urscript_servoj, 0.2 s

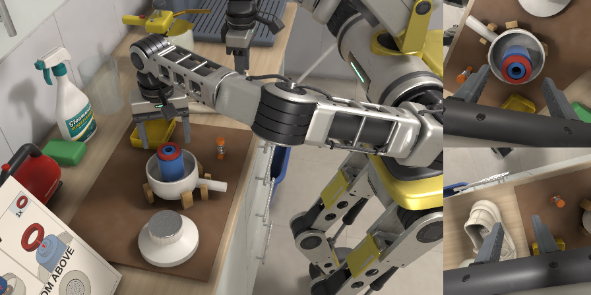R joints 116 48 -89 122 -64 97 -82, 329 -157 200, 0 0 -100, 38 93 0, 42. L joints 111 6 -106 60 -65 89 142, 525 19 166, 0 0 -100, 100 1 0, 78. Torso joints 393. Base. Camera 473 767 808, -6 -73 -68, -99 13 -5
servoj([2.0287, 0.8299, -1.5564, 2.1276, -1.1234, 1.7008, -1.4249]) # right
rq_move(157) # right
servoj([1.9409, 0.0968, -1.8493, 1.0405, -1.1321, 1.5606, 2.4707]) # left
rq_move(75) # left
set_torso([0.393])
set_base([0.000, 0.000, 0.0000])

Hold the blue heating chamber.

servoj([2.0285, 0.8310, -1.5562, 2.1278, -1.1233, 1.7004, -1.4254]) # right
servoj([1.9407, 0.0983, -1.8484, 1.0431, -1.1326, 1.5575, 2.4712]) # left
